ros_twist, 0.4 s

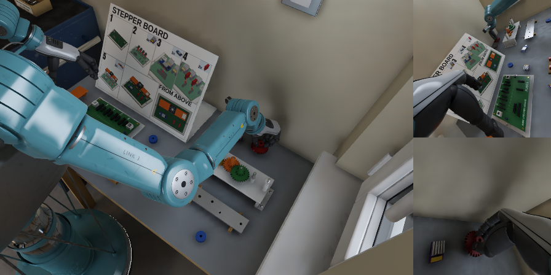R 444 -595 43, 0 0 -100, 55 -84 1, 11, tips 15 32 124, 21 58 125, 4 59 125. L 367 -15 180, 0 0 -100, -59 80 0, 96, tips 15 12 123, 21 -106 124, 4 -106 125. Base. Camera -119 -539 786, 57 12 -81, 31 -95 7

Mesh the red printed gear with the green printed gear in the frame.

right_twist: {linear: {x: -0.073, y: -0.014, z: 0.089}, angular: {x: 0.00, y: 0.00, z: 0.26}}
right_gripper: {position: 0.000}
right_thumb: {thumb_x: 0.000, thumb_y: 0.000, thumb_z: 0.000}
right_index: {index_x: 0.000, index_y: 0.000, index_z: 0.000}
right_middle: {middle_x: 0.000, middle_y: 0.000, middle_z: 0.000}
left_twist: {linear: {x: 0.000, y: 0.000, z: 0.000}, angular: {x: 0.00, y: 0.00, z: 0.00}}
left_gripper: {position: 0.096}
left_thumb: {thumb_x: 0.000, thumb_y: 0.000, thumb_z: 0.000}
left_index: {index_x: 0.000, index_y: 0.000, index_z: 0.000}
left_middle: {middle_x: 0.000, middle_y: 0.000, middle_z: 0.000}
cmd_vel: {linear: {x: 0.000, y: 0.000}, angular: {z: 0.000}}
